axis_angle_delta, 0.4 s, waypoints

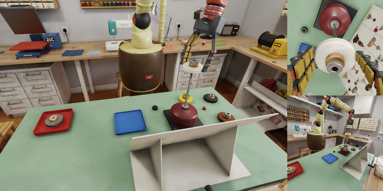R 683 7 308, 9 -25 -96, 94 34 0, 81. Base. Camera 1150 -380 547, -77 28 -57, 33 94 0

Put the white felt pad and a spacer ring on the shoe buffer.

position: -0.1 0.1 -14.3; rotation: 0.69 0.09 0.72 0.6; gripper: 7.3
base: 0.0 0.0 0.0
